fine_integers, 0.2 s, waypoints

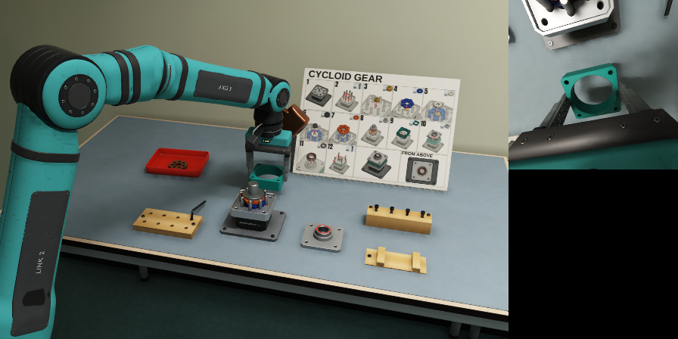R 685 -408 62, 0 0 -100, 11 99 0, 84. Camera -499 -557 749, 86 14 -49, 15 -99 -1
68522,-40812,6179,-1745,-31337,-37,8388

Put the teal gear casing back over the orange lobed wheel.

67706,-40811,11313,-1744,-31335,-44,6589
